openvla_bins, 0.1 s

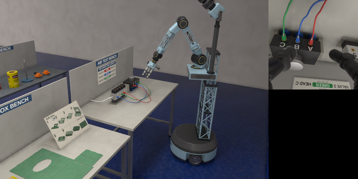R 158 -190 3127, -44 78 45, -30 35 -89, 59, tips 0 -42 176, 30 122 159, 0 40 178, -30 124 157. Base. Camera 1247, 2 -93 -37

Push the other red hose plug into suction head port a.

done
